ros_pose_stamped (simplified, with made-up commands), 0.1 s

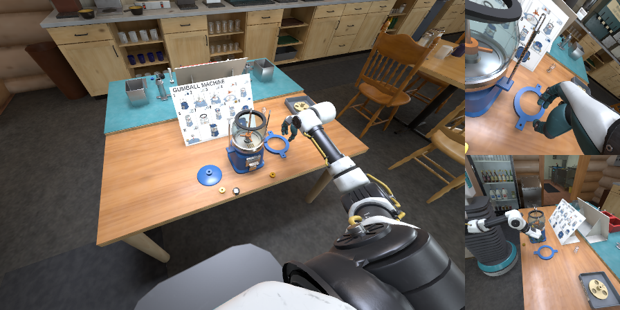R 504 -523 145, 0 2 -100, 98 -18 -1, 30, tips 15 24 124, 24 69 126, 6 70 125, -10 40 66, -21 39 59. Base. Head -25 48. Camera 83 -39 711, 57 -28 -77, -42 -91 2
pose: {position: {x: 0.5044, y: -0.5234, z: 0.1454}, orientation: {x: -0.768, y: -0.641, z: -0.005, w: 0.009}}
gripper: {position: 0.0303}
thumb: {thumb_x: 0.0147, thumb_y: 0.0242, thumb_z: 0.1243}
index: {index_x: 0.0236, index_y: 0.0694, index_z: 0.1255}
middle: {middle_x: 0.0063, middle_y: 0.0696, middle_z: 0.1253}
ring: {ring_x: -0.0098, ring_y: 0.0403, ring_z: 0.0658}
little: {little_x: -0.0211, little_y: 0.0395, little_z: 0.0593}
base: {forward: 0.0000, left: 0.0000, turn_left: 0.000}
head: {pan: -0.435, tilt: 0.838}

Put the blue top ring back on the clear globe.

pose: {position: {x: 0.5039, y: -0.5356, z: 0.0904}, orientation: {x: -0.770, y: -0.637, z: 0.013, w: 0.018}}
thumb: {thumb_x: 0.0148, thumb_y: 0.0243, thumb_z: 0.1243}
index: {index_x: 0.0236, index_y: 0.0701, index_z: 0.1252}
middle: {middle_x: 0.0063, middle_y: 0.0697, middle_z: 0.1252}
ring: {ring_x: -0.0099, ring_y: 0.0400, ring_z: 0.0654}
little: {little_x: -0.0212, little_y: 0.0395, little_z: 0.0592}
base: {forward: 0.0000, left: -0.0001, turn_left: 0.000}
head: {pan: -0.432, tilt: 0.839}
